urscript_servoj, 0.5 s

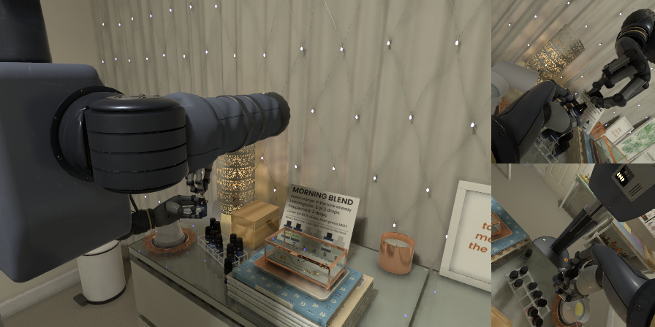R joints 89 -1 -97 65 123 -104 -122, 445 40 232, 0 1 -100, -99 -17 0, 13, tips 16 31 124, 24 59 125, 6 59 125, -10 43 56, -22 42 51. L joints 47 45 -109 115 110 66 27, 445 45 175, 44 -90 2, -89 -44 -7, 19, tips 15 -28 125, 21 -62 126, 4 -61 124, -12 -60 121, -28 -58 109. Torso joints 752. Base. Camera -145 -527 545, 78 55 -28, 57 -82 -1
servoj([1.5617, -0.0136, -1.6952, 1.1331, 2.1553, -1.8104, -2.1357]) # right
rq_move(219) # right
set_thumb([0.016, 0.031, 0.124]) # right
set_index([0.024, 0.059, 0.125]) # right
set_middle([0.006, 0.059, 0.125]) # right
set_ring([-0.010, 0.043, 0.056]) # right
set_little([-0.022, 0.042, 0.051]) # right
servoj([0.8211, 0.7921, -1.8992, 2.0089, 1.9192, 1.1519, 0.4727]) # left
rq_move(205) # left
set_thumb([0.015, -0.028, 0.125]) # left
set_index([0.021, -0.062, 0.126]) # left
set_middle([0.004, -0.061, 0.124]) # left
set_ring([-0.012, -0.060, 0.121]) # left
set_little([-0.028, -0.058, 0.109]) # left
set_torso([0.752])
set_base([0.000, 0.000, 0.0000])

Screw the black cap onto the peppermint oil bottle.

servoj([1.5390, -0.0116, -1.7022, 1.1336, 2.1356, -1.7966, -2.1432]) # right
rq_move(254) # right
set_thumb([0.017, 0.050, 0.118]) # right
set_index([0.023, 0.051, 0.123]) # right
set_middle([0.006, 0.048, 0.119]) # right
servoj([0.8215, 0.7926, -1.8995, 2.0093, 1.9191, 1.1517, 0.4717]) # left
rq_move(244) # left
set_thumb([0.016, -0.053, 0.117]) # left
set_index([0.021, -0.048, 0.122]) # left
set_middle([0.005, -0.055, 0.122]) # left
set_ring([-0.012, -0.054, 0.119]) # left
set_base([0.000, 0.000, 0.0003])
